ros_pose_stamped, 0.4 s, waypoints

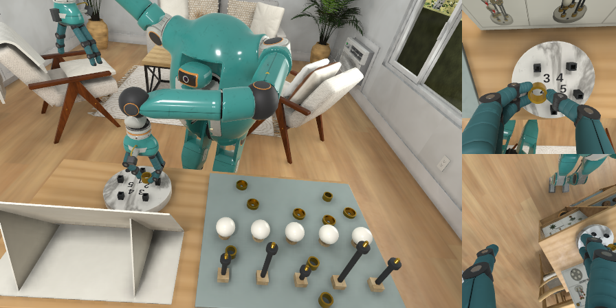R 353 -304 326, 0 0 -100, 0 100 0, 126, tips 0 -75 146, 12 74 147, -12 74 147. L 501 48 98, -1 0 -100, 34 -94 0, 19, tips 0 18 144, 12 -18 146, -12 -18 146. Base. Camera 932 464 646, -74 -28 -62, -42 90 10
right_pose: {position: {x: 0.3529, y: -0.3044, z: 0.3255}, orientation: {x: 0.001, y: 1.000, z: 0.000, w: 0.001}}
right_gripper: {position: 0.1261}
right_thumb: {thumb_x: 0.0000, thumb_y: -0.0749, thumb_z: 0.1456}
right_index: {index_x: 0.0115, index_y: 0.0737, index_z: 0.1467}
right_middle: {middle_x: -0.0115, middle_y: 0.0737, middle_z: 0.1467}
left_pose: {position: {x: 0.5012, y: 0.0477, z: 0.0978}, orientation: {x: 0.985, y: 0.173, z: -0.004, w: 0.001}}
left_gripper: {position: 0.0189}
left_thumb: {thumb_x: 0.0000, thumb_y: 0.0180, thumb_z: 0.1445}
left_index: {index_x: 0.0115, index_y: -0.0179, index_z: 0.1457}
left_middle: {middle_x: -0.0115, middle_y: -0.0181, middle_z: 0.1459}
base: {forward: 0.0000, left: 0.0000, turn_left: 0.000}

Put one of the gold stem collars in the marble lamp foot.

right_pose: {position: {x: 0.3529, y: -0.3046, z: 0.3254}, orientation: {x: 0.001, y: 1.000, z: 0.001, w: 0.001}}
left_pose: {position: {x: 0.5135, y: -0.0370, z: 0.0899}, orientation: {x: 0.974, y: 0.228, z: -0.002, w: 0.002}}
left_gripper: {position: 0.0042}
left_thumb: {thumb_x: 0.0000, thumb_y: 0.0032, thumb_z: 0.1385}
left_index: {index_x: 0.0115, index_y: -0.0069, index_z: 0.1417}
left_middle: {middle_x: -0.0115, middle_y: -0.0060, middle_z: 0.1419}
